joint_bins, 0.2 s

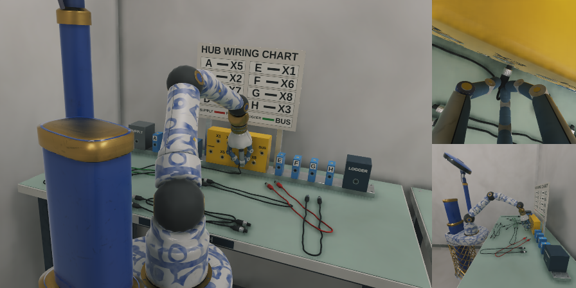R joints -42 45 -40 79 34 47 80, 658 181 62, 33 5 -94, 12 -99 -1, 6, tips 0 -14 146, 5 8 144, -6 6 143. Torso joints 473. Base. Camera -480 -431 545, 80 51 -31, 55 -83 6

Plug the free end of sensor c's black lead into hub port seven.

130 130 128 123 128 131 129 26 128 129 127 127 127 127 129 128 127 128 128 128 128
